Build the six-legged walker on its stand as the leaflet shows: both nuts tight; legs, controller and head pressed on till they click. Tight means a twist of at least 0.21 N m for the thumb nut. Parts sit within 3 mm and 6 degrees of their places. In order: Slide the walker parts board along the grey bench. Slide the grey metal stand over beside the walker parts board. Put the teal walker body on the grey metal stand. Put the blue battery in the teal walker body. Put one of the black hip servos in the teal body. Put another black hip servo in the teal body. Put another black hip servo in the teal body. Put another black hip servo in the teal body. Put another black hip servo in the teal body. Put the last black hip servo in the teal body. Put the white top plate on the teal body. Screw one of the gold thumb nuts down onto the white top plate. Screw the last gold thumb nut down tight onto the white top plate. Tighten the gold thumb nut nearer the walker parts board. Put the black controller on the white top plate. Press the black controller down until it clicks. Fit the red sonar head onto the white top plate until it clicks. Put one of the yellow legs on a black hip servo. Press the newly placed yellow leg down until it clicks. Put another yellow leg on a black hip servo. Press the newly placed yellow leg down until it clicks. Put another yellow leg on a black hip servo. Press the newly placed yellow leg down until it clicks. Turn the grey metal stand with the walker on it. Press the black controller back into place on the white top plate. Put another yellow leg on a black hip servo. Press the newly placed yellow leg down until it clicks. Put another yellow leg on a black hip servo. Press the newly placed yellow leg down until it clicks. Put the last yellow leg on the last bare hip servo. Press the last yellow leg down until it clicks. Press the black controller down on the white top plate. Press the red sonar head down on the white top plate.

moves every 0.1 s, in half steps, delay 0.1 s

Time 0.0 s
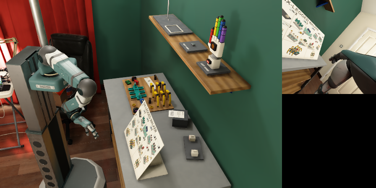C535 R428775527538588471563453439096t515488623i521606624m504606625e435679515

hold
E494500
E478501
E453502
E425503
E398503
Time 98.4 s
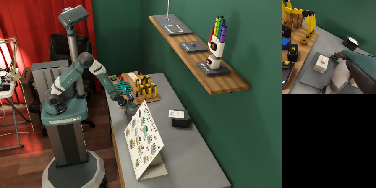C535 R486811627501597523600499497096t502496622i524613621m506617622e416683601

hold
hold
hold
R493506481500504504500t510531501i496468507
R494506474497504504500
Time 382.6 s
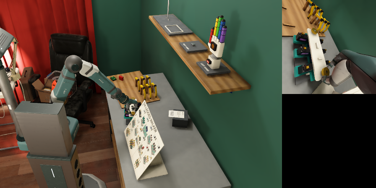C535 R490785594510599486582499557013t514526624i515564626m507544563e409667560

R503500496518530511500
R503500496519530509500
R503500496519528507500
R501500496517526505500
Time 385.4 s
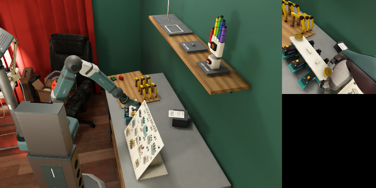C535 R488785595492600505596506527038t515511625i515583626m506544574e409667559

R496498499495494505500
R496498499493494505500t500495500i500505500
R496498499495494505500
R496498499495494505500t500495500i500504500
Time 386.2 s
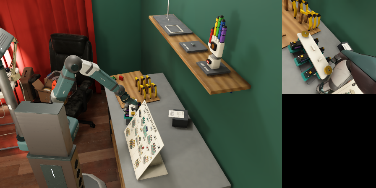C535 R486784595486599496593515535051t515502625i515592626m506544574e409667559

hold
hold
hold
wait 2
R491500480500504500500
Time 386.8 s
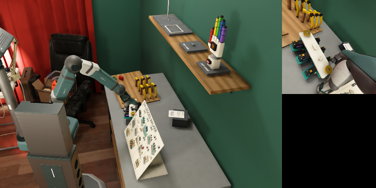C535 R486784594484599494591517537051t515502625i515592626m506544574e409667559

R483500460500508500500
R479498460
R477500471500504500500
R472502485i500494500
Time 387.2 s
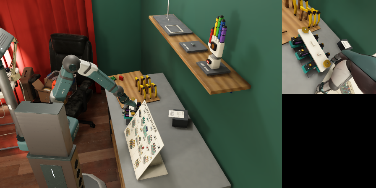C535 R483783589484599494593517533053t515502625i515596625m506544574e406666557

R468500494500498502500i501493501
R470500507498494502500i502492501
R476502520500492500500i503493501
R485502530500492500500i504495501
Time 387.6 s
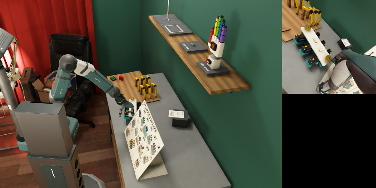C535 R478783586484599494593517533051t515502625i512593625m506544574e402664556

R496500536500492500500
R509500532500494500500i502504500
R518502526500496502500i501506500
R527502517i500509500
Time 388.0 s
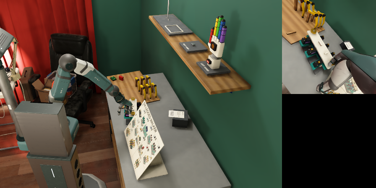C535 R476784592484599494591517538047t515502625i516584626m506544574e403664557

R531502508500502500500i499511499
R530500493500504500500i499511498
R526500480500506500500i498510498
R517500471500508500500i496507498
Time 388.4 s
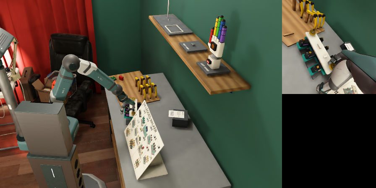C535 R481784594484598493591518538050t515502625i519590626m506544574e406666559

R506500467500508500500i495502500
R493500470500506498500i497498500
R482500476i498495501
R476500486i500494501
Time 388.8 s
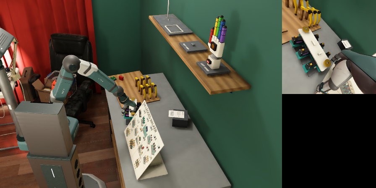C535 R483784589484598494593517533054t515502625i514599624m506544574e406666557

R470500495i501493501
R470500507500496502500i502492502
R476500518500494502500i503492502
R485502528500492500500i504494501
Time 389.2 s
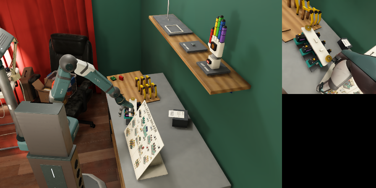C535 R478784587484599494593517533052t515502625i511594624m506544574e402664556

R493502537500490500500i504498501
R508502534i504502500
R519502528500496500500i503505500
R527500519500498500500i501508499
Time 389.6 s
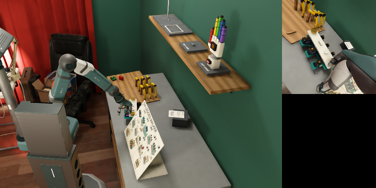C535 R476784592484598493591517537047t515502625i516584626m506544574e403664557

R531500508500500500500i500511499
R531500495500504500500i499511499
R526500482500506500500i499510499
R517500473500508500500i497508499
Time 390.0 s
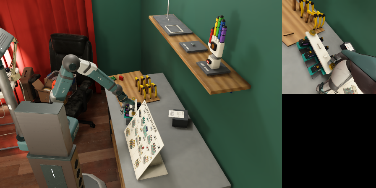C535 R481784594484598493591517538050t515502625i520589626m506544574e406666559

R506500468500508500500i496502499
R493500470500506500500i497499500
R482500476i496496500
R475500483i497493501
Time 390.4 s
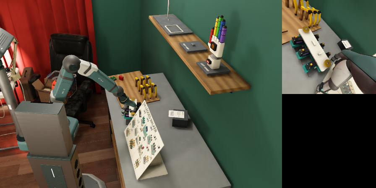C535 R483784589484598494593517533055t515502625i516600624m506544574e406666557

R470500495i499491501
R470500507500496500500i501490501
R476500518500494500500i503490502
R485502530500492500500
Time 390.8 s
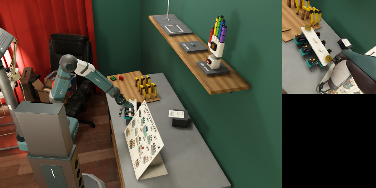C535 R478784587484599495593517533053t515502625i511595624m506544574e403664556

R493502539500490500500i504497501
R508500534500492500500i503502500
R520500526i503505500
R527500517i501508500
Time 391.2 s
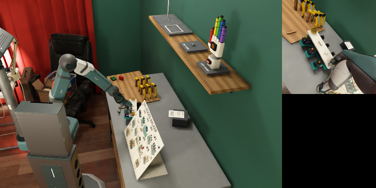C535 R476784592484599494591517538047t515502625i515583626m506544574e403664557

R531500508500502500500i500511499
R529502495500504500500i499512499
R525502484500506500500i498512499
R517500483i495509498
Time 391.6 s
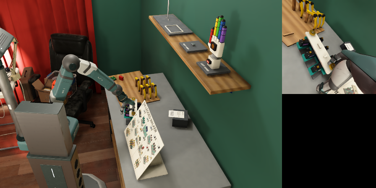C535 R481784594484598493591517537049t515502625i520588626m506544574e406666559

hold
Ri497499499
R502500498i498497500
Ri499496501
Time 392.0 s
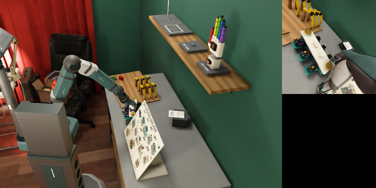C535 R483784592484598494592517536054t515502625i515598624m506544574e407666558

Ri500496501
R500500498i500496501
R500500488500502500500i501495501
R500500476500506500500i501495501
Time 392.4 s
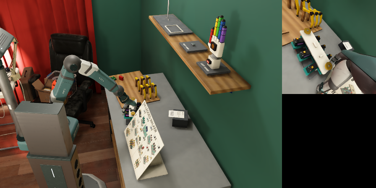C535 R484784592484599494592517535053t515502625i514595625m506544574e408666558

R491500472i501494501
R480500476500504500500
R474500487i501494501
R470500497500498502500i501493501
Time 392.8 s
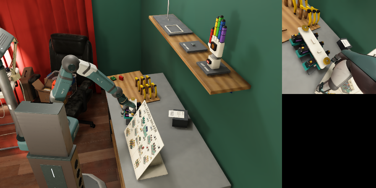C535 R482784587484599495593517532052t515502625i514594625m506544574e406665556

R470502507500494502500i502493501
R474502518500492500500i503493501
R485500528500492500500
R496500534500492502500i503501500
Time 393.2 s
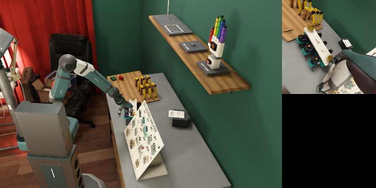C535 R476784588484599494592517535048t515502625i514585626m506544574e402664556

R511502532500494502500i502504500
R520502526500496500500i501507500
R527502517i500510500
R531502508500502500500i499514499
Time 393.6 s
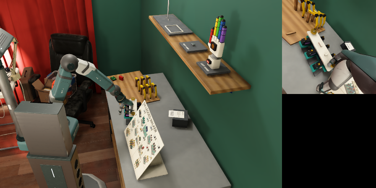C535 R478784593484598493591517538046t515502625i518581626m506544574e404665558

R532502493500504500500i499515498
R526500480500506500500i498513498
R515500470500508500500i497508498
R503500470500508500500i496501500
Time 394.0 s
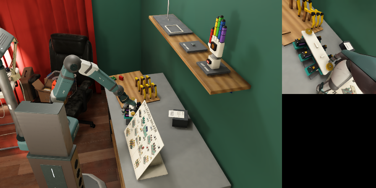C535 R484784592484598493592518536054t515502625i517597625m506544574e407667559

R492500474500506500500i497497500
R484500477500504500500i498494501
R476500484i500493501
R470500495500498500500i501493501
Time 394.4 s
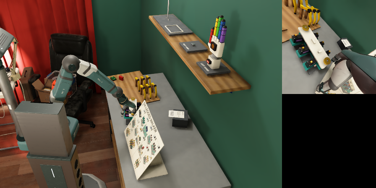C535 R482784587483598495593518532053t515502625i514597624m506544574e406666557

R472500507500496500500i502493501
R476500518500494500500i503492501
R485500528500492500500
R493502537500490500500i504498501
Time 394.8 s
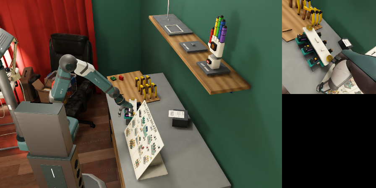C535 R477784588484599494592517534049t515502625i514588625m506544574e403664556

R508502534500492500500i503503501
R519502528i502507500
R527502519i501510500
R531502510500500500500i500514499
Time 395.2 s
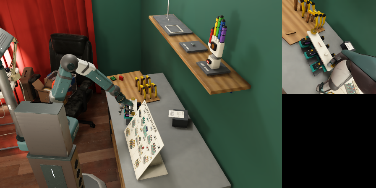C535 R478784593484599494591517538045t515502625i518581626m506544574e404665558

R531500495500504500500i499516499
R527500485500506500500i498514498
R517500483i496509498
Ri497501499
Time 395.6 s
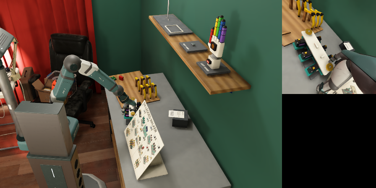C535 R484785593484599494592517536054t515502625i517597625m506544574e407667559

Ri498495500
Ri499494501
hold
R500500498i500496501
R501500496
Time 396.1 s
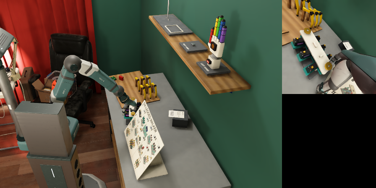C535 R484785592484599494592517536052t515502625i515595625m506544574e408667559

R500500488500504500500i500495500
R496500477500506500500
R488500474
R480500478500504502500i499494501
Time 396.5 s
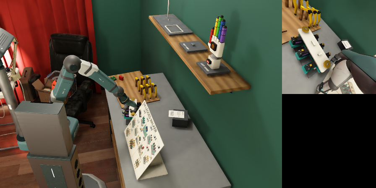C535 R484785589484599494593517533052t515502625i515595625m506544574e407666558

R472500485500502502500i500493501
R468500494500498500500i501492501
R470500507500494500500i502492501
R476500520500494500500
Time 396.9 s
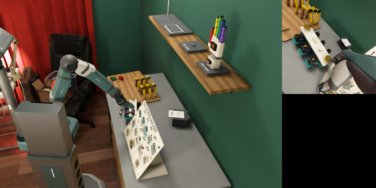C535 R479784586484599495593517533050t515502625i513591625m506544574e404665556

R487500528500492500500
R496502532500492502500i503501501
R509502532500494502500i502504501
R517502527500496500500i502508500
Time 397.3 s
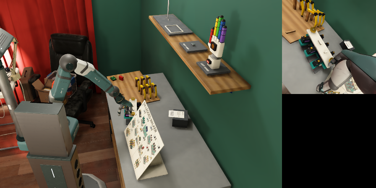C535 R476784591484598494591517537046t515502625i515582626m506544574e403664557

R525502519i501511499
R529500509500500500500i500514499
R524500502i499515498
Ri499513498
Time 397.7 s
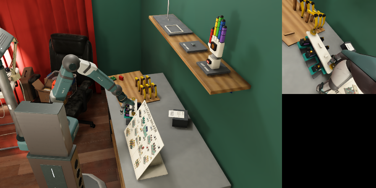C535 R481785594484598493591518538049t515502625i519587627m506544574e406666559

Ri498509498
Ri497504499
Ri498496500
Ri498494501
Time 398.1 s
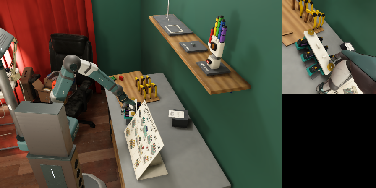C535 R482785594484598493591517538054t515502625i516598624m506544574e407666559

R505500495500502500500i499494501
R512500488500504500500i499494501
R514500478500506500500i499494501
R507500473500508500500i499494501
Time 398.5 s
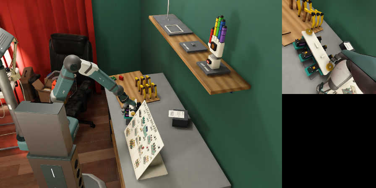C535 R483785593484598494592517536052t515502625i516595625m506544574e408667559

R497500471i499494501
R485500471500504500500i499493501
R481500478
R490500488500502500500i501492501
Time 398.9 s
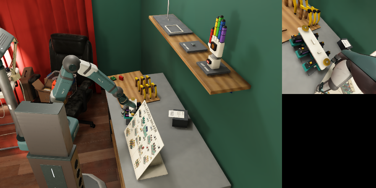C535 R482785587484599495593517532052t515502625i514594625m506544574e407666557

Ri502494500
R500500500
hold
R492500501i502500500
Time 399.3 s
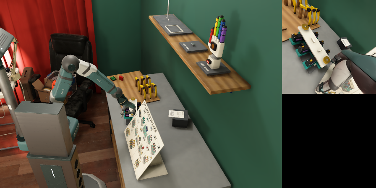C535 R482785586484599495593517532049t515502625i514588625m506544574e406665556

R480500500500498500500
R473498505500496500500i502500500
R471500515500494500500
R477500524500492500500
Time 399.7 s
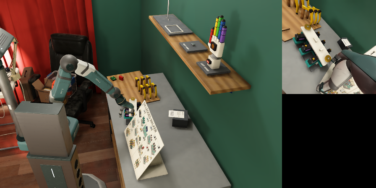C535 R478784586484599495593517533050t515502625i514591625m506544574e404664556

R488502534500492502500i504499501
R493500537500492502500
R492502535i506502501
R492502531i506505501
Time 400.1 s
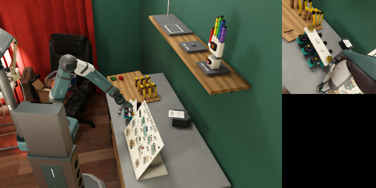C535 R477784588484598494592517535048t515502625i512586625m506544574e403664556

Ri507507501
Ri506511500
R497500506i504513499
R495492493500500500500i502515499
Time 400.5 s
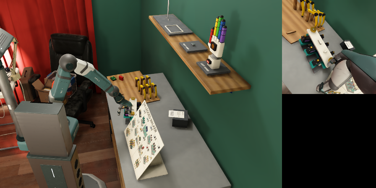C535 R476784591484598494591517537047t515502625i518583627m506544574e403664557

R496480491500500498500t500511500i498496499
R501466496499496496500i496493499
R506468501496488491500t500510500
R509484506494480487500t500504500i498496500
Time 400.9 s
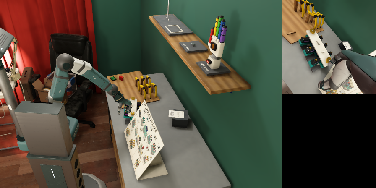C535 R475779589486599493591515538037t515511625i516582626m506544574e399663555

R511498508493476484500t500503500i500497500
R511502508491474484500i500496500
R509502508491476484500t500503500i500495500
R509502508491476482500t500504500
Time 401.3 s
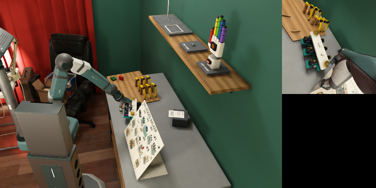C535 R478778590500599486584508553032t515514625i516578626m506544574e398662555

R511504508491476482500t500502499i500497499
R511504506491476482500t500508499i500491499m500500499
R511502506491478482500t500501500i499500500m500500501
R509502506491478482500
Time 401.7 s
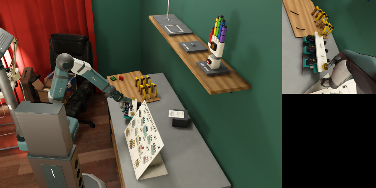C535 R481779591515597480574502567023t515520624i516572625m506544573e398663556

R509504508489478482500i500504500
R511504508489478482500
R511504506487478481500
R509504506487478481500
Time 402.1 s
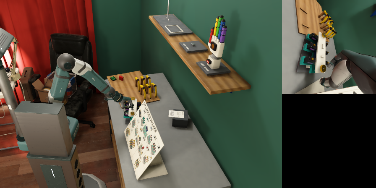C535 R484780593532592476562499578026t515518624i515575625m506544575e400663557

R509504506487480479500
R511504506489480480500
R511504506489482482500
R509504506489482482500
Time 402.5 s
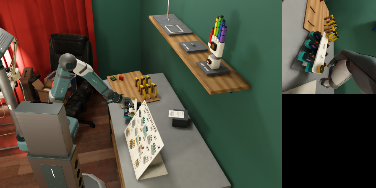C535 R487780594548584474549498587027t515518624i515575625m506544575e402664558

R508502503489486484500
R506502503492490488500
R504502503495494493500
hold
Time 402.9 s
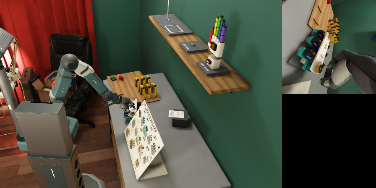C535 R489780595559576474541500591027t515518624i515575625m506544575e404665559

hold
hold
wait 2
R497512504500498500500
R494526509
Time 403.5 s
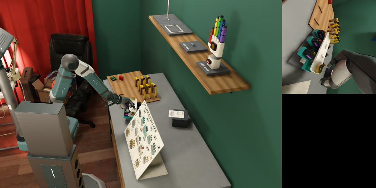C535 R489781595560576474540500592027t515518624i515575625m506544575e404665560

R497532508500498500500
R497528504
R498516500
hold
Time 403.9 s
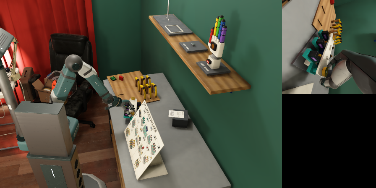C535 R488787596560576474539500592027t515518624i515575625m506544575e408668562

hold
Rt500506500i500496500
hold
Rt500506500i500496500
Rt500505500i500496500
